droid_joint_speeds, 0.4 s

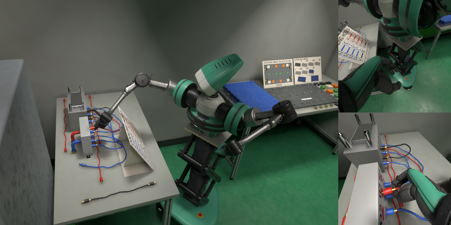R joints -58 135 16 72 -89 70 1, 494 -601 974, 42 -40 -82, -83 -53 -16, 0, tips 8 40 123, 24 54 126, 5 50 125, -10 43 56, -22 42 51. L joints -2 132 0 117 -20 88 94, 253 292 1143, -35 20 -92, 32 94 9, 29, tips 15 -25 124, 24 -69 125, 7 -68 125, -10 -40 66, -21 -39 60. Torso joints 322. Base. Camera 1270 644 2093, -65 -51 -56, -65 76 8

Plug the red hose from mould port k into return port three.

[0.16, -0.04, -0.08, 0.25, -0.07, 0.03, 0.15, 1.00, -0.003, -0.021, 0.005, 0.003, 0.018, 0.003, 0.003, 0.021, 0.006, 0.001, 0.001, 0.008, -0.001, 0.000, 0.008, 0.03, -0.01, -0.02, 0.01, -0.01, 0.00, 0.00, 0.70, 0.000, 0.000, 0.000, 0.000, 0.000, 0.000, 0.000, 0.000, 0.000, 0.000, 0.000, 0.000, 0.000, 0.000, 0.000, 0.000, 0.000, 0.000, 0.000]
